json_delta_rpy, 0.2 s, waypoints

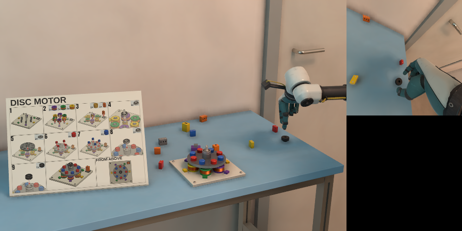R 324 -516 78, 2 1 -100, -3 -100 -1, 26, tips 15 18 124, 15 75 125, 6 44 75, -10 40 66, -21 39 59. Base. Camera 699 1291 781, 1 -94 -35, -100 -1 -1

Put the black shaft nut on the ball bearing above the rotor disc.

{"arm": {"position": {"x": -15.8, "y": -12.2, "z": -12.0}, "rotation": {"roll": -0.2, "pitch": 0.8, "yaw": -3.6}, "thumb": {"thumb_x": 0.1, "thumb_y": -0.3, "thumb_z": 0.0}, "index": {"index_x": 0.0, "index_y": 0.2, "index_z": 0.0}, "middle": {"middle_x": 0.0, "middle_y": 0.0, "middle_z": 0.1}, "ring": {"ring_x": -0.1, "ring_y": 0.4, "ring_z": -0.5}, "little": {"little_x": -0.4, "little_y": 0.0, "little_z": -0.2}}, "base": {"forward": -0.9, "left": -0.1, "turn_left": 0.0}}
